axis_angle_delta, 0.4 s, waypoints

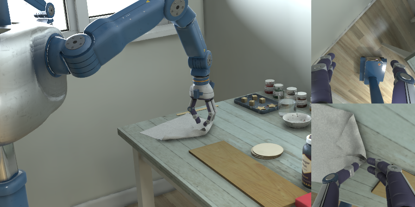R 538 -454 61, 0 0 -100, -27 -96 0, 18, tips 0 -18 145, 12 17 147, -12 17 147. L 659 225 229, 0 0 -100, 0 -100 0, 126, tips 0 75 145, 12 -74 147, -12 -74 147. Camera -1117 -874 759, 88 32 -34, 31 -95 -8

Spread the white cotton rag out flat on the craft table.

right position: 1.6 2.5 1.5; rotation: 0.00 0.00 1.00 45.2; gripper: 1.8; thumb: 0.0 0.1 0.0; index: 0.0 0.1 0.0; middle: 0.0 0.0 0.0
left position: 0.0 0.0 0.0; rotation: -0.05 -1.00 0.01 0.1
